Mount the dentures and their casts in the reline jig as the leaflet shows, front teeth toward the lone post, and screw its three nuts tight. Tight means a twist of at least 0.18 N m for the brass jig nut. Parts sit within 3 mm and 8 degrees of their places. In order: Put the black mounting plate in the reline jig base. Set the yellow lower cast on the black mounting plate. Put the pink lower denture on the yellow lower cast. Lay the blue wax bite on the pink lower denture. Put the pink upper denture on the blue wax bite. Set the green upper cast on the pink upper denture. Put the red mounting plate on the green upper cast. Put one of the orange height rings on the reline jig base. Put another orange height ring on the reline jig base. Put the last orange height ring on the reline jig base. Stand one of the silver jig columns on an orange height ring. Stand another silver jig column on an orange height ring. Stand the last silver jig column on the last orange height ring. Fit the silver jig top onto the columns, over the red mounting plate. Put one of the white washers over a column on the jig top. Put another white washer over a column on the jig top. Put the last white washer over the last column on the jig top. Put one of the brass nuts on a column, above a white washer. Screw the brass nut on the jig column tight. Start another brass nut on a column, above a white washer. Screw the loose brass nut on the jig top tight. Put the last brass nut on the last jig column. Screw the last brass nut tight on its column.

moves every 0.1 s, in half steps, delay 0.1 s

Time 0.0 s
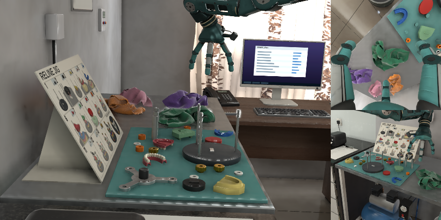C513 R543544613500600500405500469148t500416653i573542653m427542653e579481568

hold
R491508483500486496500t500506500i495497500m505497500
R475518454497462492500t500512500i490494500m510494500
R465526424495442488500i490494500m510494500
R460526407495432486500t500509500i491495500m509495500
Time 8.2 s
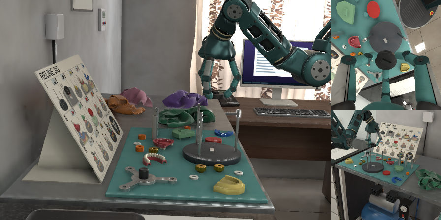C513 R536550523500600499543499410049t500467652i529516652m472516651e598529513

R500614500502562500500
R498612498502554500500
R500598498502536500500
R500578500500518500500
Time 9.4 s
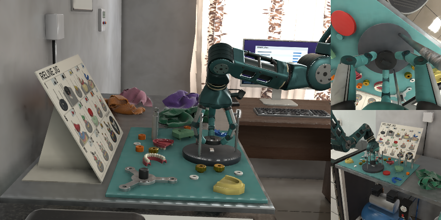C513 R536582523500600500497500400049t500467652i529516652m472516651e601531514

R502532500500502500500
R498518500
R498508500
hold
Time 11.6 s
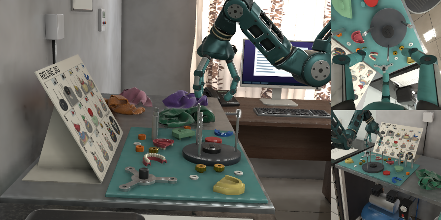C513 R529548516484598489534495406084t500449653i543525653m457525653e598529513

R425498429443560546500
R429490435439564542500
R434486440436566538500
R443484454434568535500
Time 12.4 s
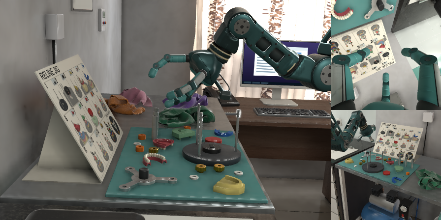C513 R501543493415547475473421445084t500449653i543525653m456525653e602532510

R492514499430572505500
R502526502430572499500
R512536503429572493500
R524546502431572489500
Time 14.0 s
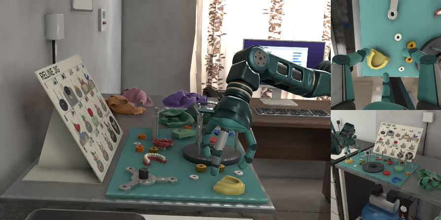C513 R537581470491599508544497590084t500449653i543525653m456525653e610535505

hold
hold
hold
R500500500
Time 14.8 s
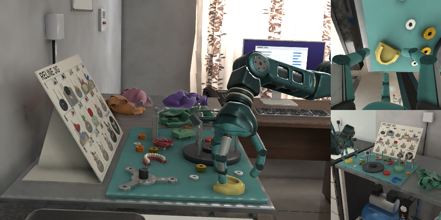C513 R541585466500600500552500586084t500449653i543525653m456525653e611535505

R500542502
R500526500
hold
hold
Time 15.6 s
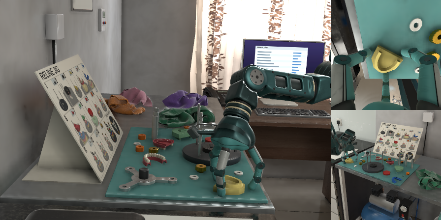C513 R540592467500600500552500586078t500454653i541524653m458524653e611535506

Rt500505500i490494500m510494500
Rt500501499i498499499m502499499
Rt500505498i493496498m509495498
R498496502t500512496i487492495m516491495
R497470514498502500500t500513496i485491495m518489494
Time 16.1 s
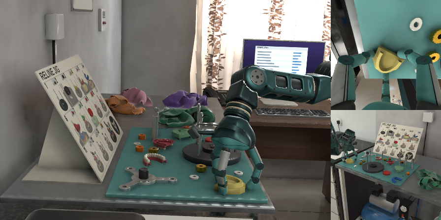C513 R541592467500600500552500586064t500461652i534520652m463521652e611535506

R494438530m517490495
R495418548496500500500t500511497
R496410560
R497414568
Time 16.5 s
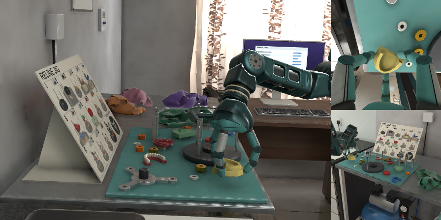C513 R539581472499600498552502585061t500463651i533519652m464521652e611536508

R495416571500498498500
R495422577
R494426583502498498500
R494436589502496500500
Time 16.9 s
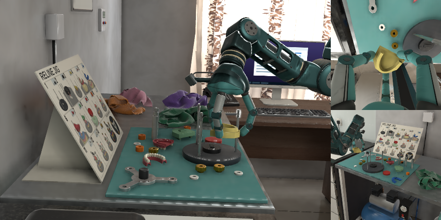C513 R539563488499600497552503586061t500463651i533519652m464521652e607534514

R494444595504496500500
R495458601504496498500
R493476601504492498500
R494520589502474500500
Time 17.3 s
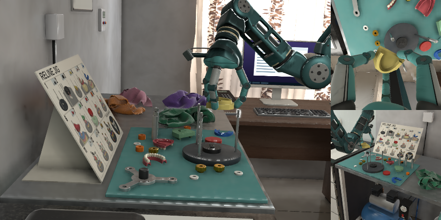C513 R538551508500600499549501587061t500463651i533519652m464521652e601531522

R495564569502456500500
R499594540502450500500
R499602516500452500500
R500592502500462500500
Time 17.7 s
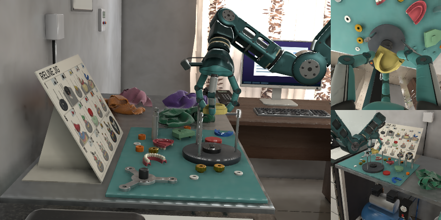C513 R537562523500600500524500597061t500463651i533519652m464521652e600531528

R502574498500476500500
R502542498500490502500
Ri485493496m517490495
Ri485493496
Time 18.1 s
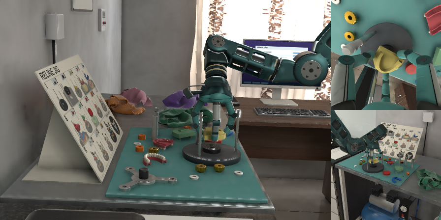C513 R537579523500600499504501600061t500463651i533519652m464521652e602531528

Ri485493496
R500502500500498500500i485493496
R500520498500496500500i485493496
R500536496502494500500i485493496
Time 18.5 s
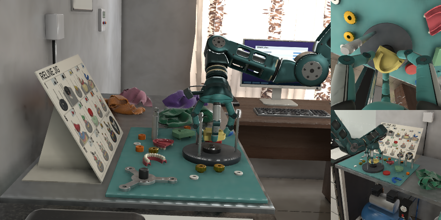C513 R537579523500600500504501600061t500463651i533519652m464521652e602531528

R500532496500494500500i485493496
R498520500i485493496
R500508502500500500500i485493496
Ri485493496
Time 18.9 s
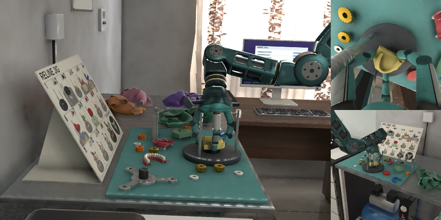C513 R537585523500600499500501600061t500463651i533519652m464521652e602531528

Ri485493496
Ri485493496
R500502500t500508498i488495497m513492496
Rt500503499i496498499m504497499
R500500500500502500500t500499500i501500500m499500500
Rt500499500i501501500
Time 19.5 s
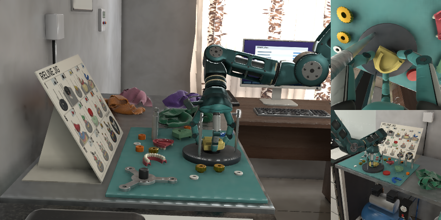C513 R537585523500600500501500600061t500463651i534519652m464521652e602531528

Rt500498500i501501500m499501500
Rt500498500i502501500m498501500
R500498502t500493500i505503500m495503500
R500478502t500493500i506504500m494503500
R500454500500502500500t500494501m497502501
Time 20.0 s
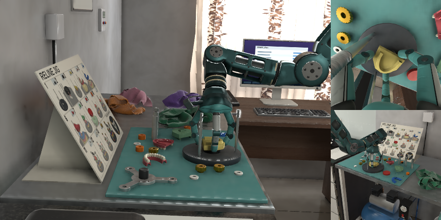C513 R537585523500600500502500600068t500459652i536521652m461522652e602531528

R500432500500510500500t500497501
R500418500500518500500
R502408502498526506500t500499500i500500501
R500406500497532508500
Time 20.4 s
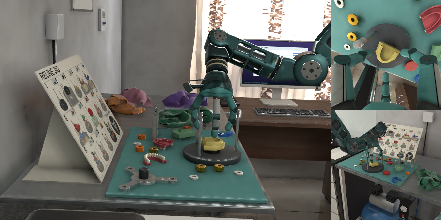C513 R537572523499600500509500600079t500453652i541524652m458524653e601531528

R492410497498540502500
R476418494500542494500
R465456490501518492500
R461494491502490494500
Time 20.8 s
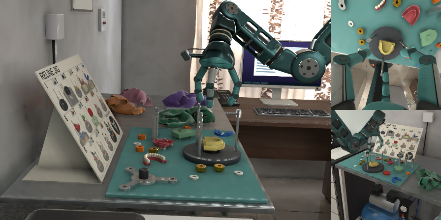C513 R535552522497600499536501593079t500452652i541524653m458524653e598529529

R476510496500486498500
R492504499
hold
hold
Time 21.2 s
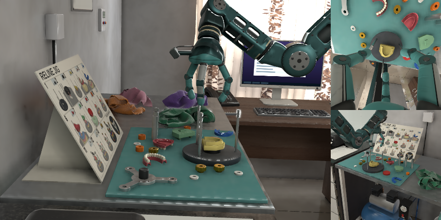C513 R529552521500600500531500595079t500452652i541524653m458524653e593525529

hold
hold
R496502500
hold
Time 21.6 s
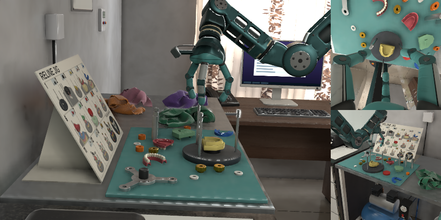C513 R530552521500600500531500595079t500452652i541524653m458524653e593525529

hold
hold
Rt500498501i502501500m499501500
Rt500489503i509505502m491505502
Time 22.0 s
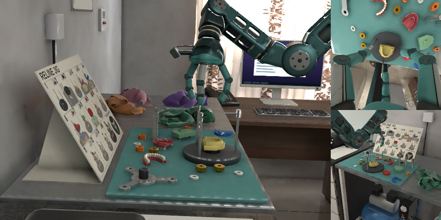C513 R529552521500600500531500595079t500452652i541524653m458524653e593525529

Rt500477503i521512502m480512502
Rt500472500i527516500m474515500
Rt500478498i523513498m477513498
Rt500485497i514508497m486508497
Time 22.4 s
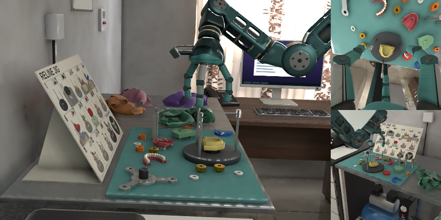C513 R529552521500600500531500595120t500431655i559534655m441534655e593525529

Rt500490498
hold
Rt500498500
Rt500501500
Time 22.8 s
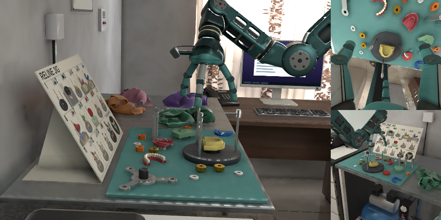C513 R529552521500600500531500595148t500414652i573542652m427542653e593525529

R492488503502504504500t500510500i495497500m505497500
R476466508507510512500t500513500i490494500m510494500
R451462515516498527500t500512500i490494500m510494500
R423482523529470542500t500508500i490494500m510494500
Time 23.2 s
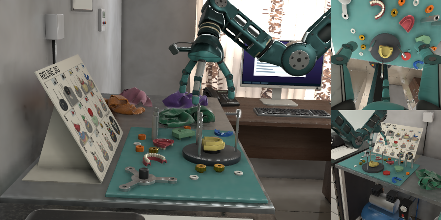C513 R527549522496600502534500594139t500423653i568539653m432539653e592524528

R403494525537448550500t500506500i490494500m510494500
R395490519544438551500t500505500i490494500m510494500
R399482511548434551500t500505500i490494500m510494500
R402476503551430549500t500506500i490494500m510494500
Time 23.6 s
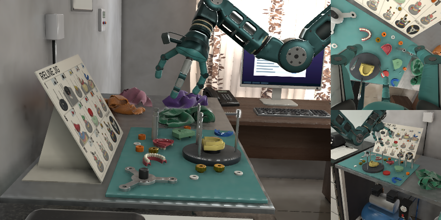C513 R507545527460590519506482598114t500432653i555532653m445532653e589522527

R409472494553428546500t500507500i490494500m510494500
R419472481553428543500t500508500i490494500m510494500
R430474469555426540500t500509500i490494497m510494497
R441476460557426536500t500509499i490494492m510494492
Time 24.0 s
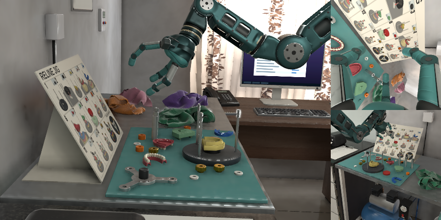C513 R486539526423562516471443577091t500440653i544525653m456525653e586519525

R455482453558426532500t500509499i490494488m510494488
R464486448560426530500t500509500i489494487m511494487
R476494445560424526500t500512494i490494491m510494491
R486504443560424522500t500512490i497498495m503498495
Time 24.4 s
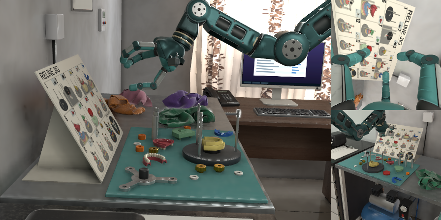C513 R475534516408538490460411524062t500451652i530517641m470518641e583517523

R496514442561424520500t500511487i498499498m502499498
R506522445561424516500t500512489i497499499m503498499
R515532453561424512500t500510494i497498500m503498500
R521540460563424510500t500504501i494497498m506497498
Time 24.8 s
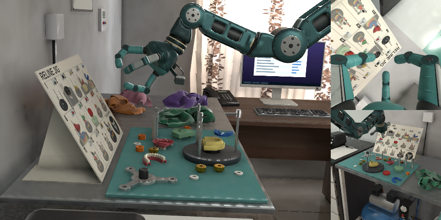C513 R474537503419538456478410463044t500467639i525515636m475515636e581514521

R526544470563424508500t500494503i499499500m501499500
R531548482565426506500t500499499
R534550496564426504500t500504497
R536550506564426502500t500506497
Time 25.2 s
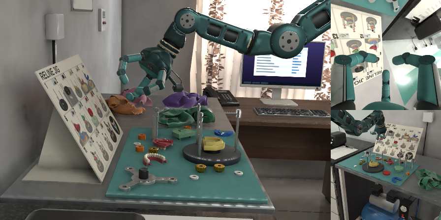C513 R480547496447559440517438424038t500468639i522513636m478513636e579512518

R535550518566426498500
R534548530568426495500
R529540542568426493500
R524534553566428492500
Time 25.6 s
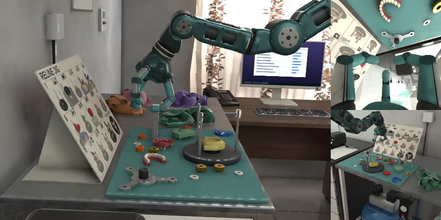C513 R488558500479587455561476425035t500474637i522513636m478513636e577509516

R518524553562434492500
R513514549554442492500
R508506536538460493500
R503502516518484497500
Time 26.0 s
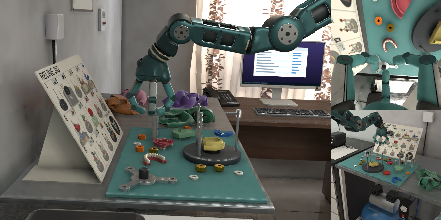C513 R493564512498600492591498458035t500474637i522513636m478513636e576507514

hold
R500500500500500500500
hold
hold
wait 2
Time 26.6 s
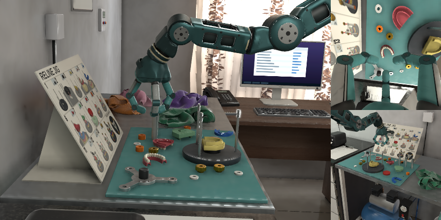C513 R493564514500600500593500465035t500474637i522513636m478513636e575507514

R502500500
hold
R502500500
hold
hold
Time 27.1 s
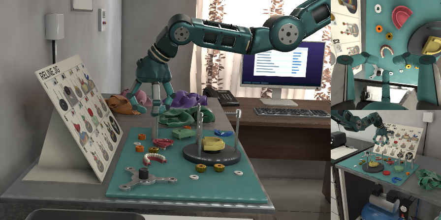C513 R493564514500600500593500464035t500474637i522513636m478513636e576507514

hold
R500508500e500508500
R500524500e500524500
R500540500e500538500
R500550500e500542500
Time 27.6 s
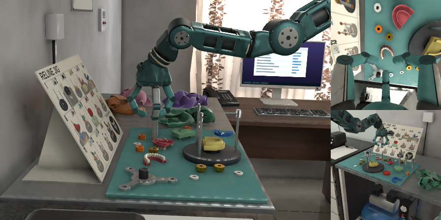C513 R494568514500600500593500464035t500474637i522513636m478513636e576509514

R500550500e500540500
R500542500e500538500
R500536500e500538500
R500536500e500540500
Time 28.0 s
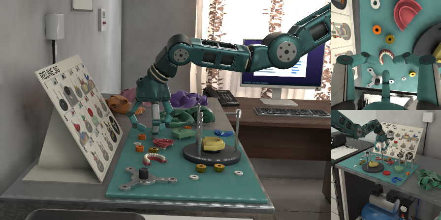C513 R493578514500600500593500464035t500474637i522513636m478513636e576518514

R500538500e500540500
R500536498e500540500
R500524498e500536500
R500508500e500520500
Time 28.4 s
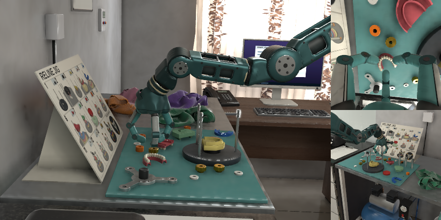C513 R494586514500600500593500464035t500474637i522513636m478513636e576527514

hold
hold
hold
hold
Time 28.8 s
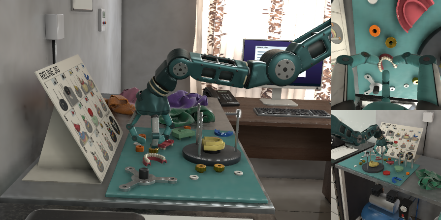C513 R494586514500600500593500464035t500474637i522513636m478513636e576529514

R498522500500498500500
R496542500500496500500
R498548500500496500500
R498540502
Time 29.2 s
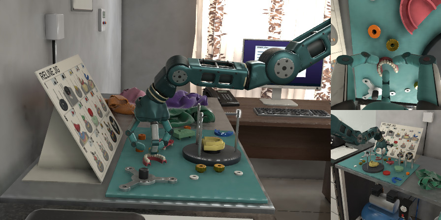C513 R493592514500600500594500466035t500474637i522513636m478513636e575528514

R500524502
hold
hold
hold
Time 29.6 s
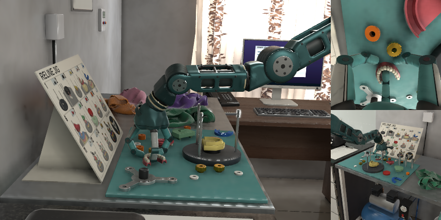C513 R493596514500600500594500467035t500474637i522513636m478513636e575527514

Rt500505500i496497500m504497500
Rt500511500i491495500m509495500
Rt500511500i490494500m510494500
Rt500509500i491495500m509495500
Rt500499499i498499499m502499499
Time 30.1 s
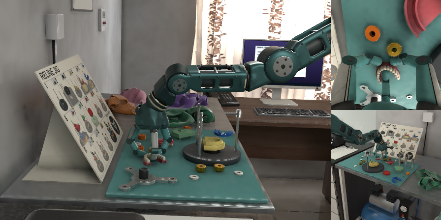C513 R493596514500600500594500467019t500483637i516509636m484509636e575527514

Rt500501497i496498496m505497496
Rt500503496i494496494m507496494
Rt500503498
Rt500502499i495497496m506497496
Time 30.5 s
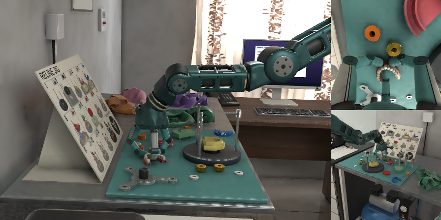C513 R493596514500600500594500467016t500484635i514508636m486508636e575528514

hold
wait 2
Rt500501500i496498498m505497497
hold
hold
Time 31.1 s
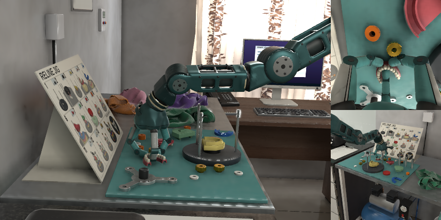C513 R493596514500600500594500467016t500484635i514508636m485508637e575528514

R510478495500514500500m505497496
R521456489500530500500
R539458477500554500500t500501499i496498497
R552476470500572498500i495498497m506497496
